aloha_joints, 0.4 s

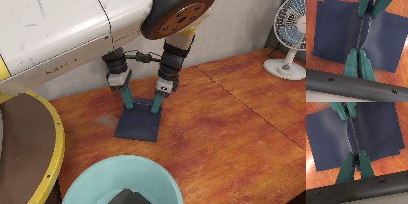R joints 4 67 36 83 -40 55 -100, 601 80 54, -19 13 -97, 57 82 0, 13. L joints 3 41 0 128 -34 1 -5, 525 136 56, 19 -13 -97, -57 -82 0, 6. Camera 311 -428 547, 38 68 -62, 89 -46 3
[0.054, 0.709, -0.009, 2.226, -0.590, 0.018, -0.094, 0.05, 0.063, 1.164, 0.630, 1.456, -0.690, 0.953, -1.741, 0.12]

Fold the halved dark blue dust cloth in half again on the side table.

[0.038, 0.747, -0.035, 2.217, -0.589, -0.015, -0.094, 0.07, 0.059, 1.185, 0.619, 1.448, -0.699, 0.936, -1.742, 0.06]
